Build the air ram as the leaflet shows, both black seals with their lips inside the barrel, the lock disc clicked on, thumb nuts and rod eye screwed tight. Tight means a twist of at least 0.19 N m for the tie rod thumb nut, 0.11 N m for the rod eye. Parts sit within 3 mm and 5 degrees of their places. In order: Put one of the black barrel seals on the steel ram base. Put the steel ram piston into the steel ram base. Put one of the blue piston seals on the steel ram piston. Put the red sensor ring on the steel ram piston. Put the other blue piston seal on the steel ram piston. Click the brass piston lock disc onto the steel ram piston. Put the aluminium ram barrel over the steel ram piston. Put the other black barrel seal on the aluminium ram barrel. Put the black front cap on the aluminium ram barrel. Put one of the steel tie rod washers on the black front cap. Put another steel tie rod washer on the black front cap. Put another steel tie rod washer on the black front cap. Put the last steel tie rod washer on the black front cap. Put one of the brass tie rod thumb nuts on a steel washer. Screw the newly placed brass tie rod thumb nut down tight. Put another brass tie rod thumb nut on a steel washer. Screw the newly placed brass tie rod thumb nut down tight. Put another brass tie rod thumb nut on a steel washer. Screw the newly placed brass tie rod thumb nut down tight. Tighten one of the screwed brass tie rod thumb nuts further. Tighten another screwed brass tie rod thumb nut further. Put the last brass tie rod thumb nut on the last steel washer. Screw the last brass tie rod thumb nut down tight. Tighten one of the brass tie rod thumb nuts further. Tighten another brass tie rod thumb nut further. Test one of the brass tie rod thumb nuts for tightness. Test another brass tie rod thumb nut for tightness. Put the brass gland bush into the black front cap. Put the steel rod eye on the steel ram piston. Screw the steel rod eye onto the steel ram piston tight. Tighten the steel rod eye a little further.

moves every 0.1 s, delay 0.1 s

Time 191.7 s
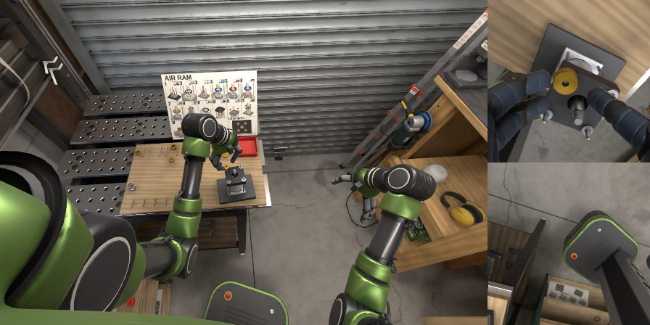C557 R586670324500600500546500411126t500425646i512574647m488574647e561656240 L483669360499600499587502550030t500524645i512477646m488477646e453655277

hold
L499498499
hold
hold
L506499500500504500500t500505500i500495500m500495500
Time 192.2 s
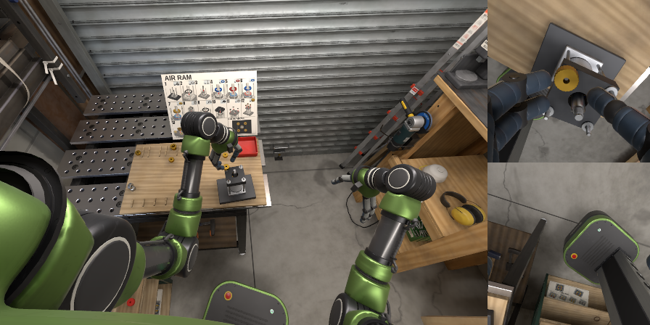C557 R586670324500600500546500411126t500425646i512574647m488574647e561656240 L483668360498600499587502550030t500524645i512477646m488477646e453655278

L511499500500507500500t500513500i500487500m500487500
L511500500t500520500i500479500m500480500
Lt500525500i500475500m500475500
Lt500526500i500473500m500473500
L501499499500501499500t500520500i500479500m500479500
